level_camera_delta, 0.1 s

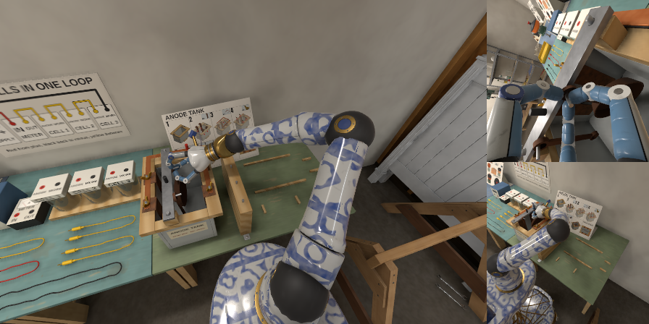R -249 532 442, -90 41 -14, 41 91 6, 10, tips 0 -16 130, 9 5 127, -11 8 129. Base. Camera 773, 0 74 67, 100 0 0

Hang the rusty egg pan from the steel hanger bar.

R500501501500500500490t500512493i490494492m513491488 B500500500
